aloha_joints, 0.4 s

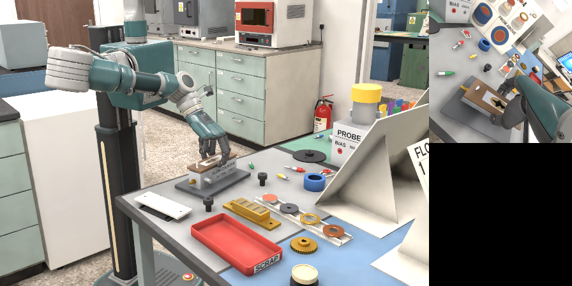R joints 112 54 -119 137 -128 74 -84, 445 -132 75, 0 0 -100, 100 -10 0, 47, tips 15 15 125, 24 77 125, 6 77 126, -10 40 60, -21 39 55. Torso joints 653. Base. Camera 1084 -1032 524, -54 77 -34, 82 57 -2
[1.951, 0.951, -2.080, 2.392, -2.237, 1.287, -1.464, 0.49, 0.015, 0.015, 0.125, 0.024, 0.077, 0.125, 0.006, 0.077, 0.126, -0.010, 0.040, 0.060, -0.021, 0.039, 0.055, 0.653, 0.000, 0.000, 0.000]

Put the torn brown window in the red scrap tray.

[2.003, 0.960, -2.042, 2.396, -2.151, 1.308, -1.504, 0.34, 0.016, 0.032, 0.122, 0.023, 0.068, 0.123, 0.006, 0.066, 0.123, -0.009, 0.041, 0.057, -0.021, 0.040, 0.052, 0.654, 0.000, 0.000, 0.000]
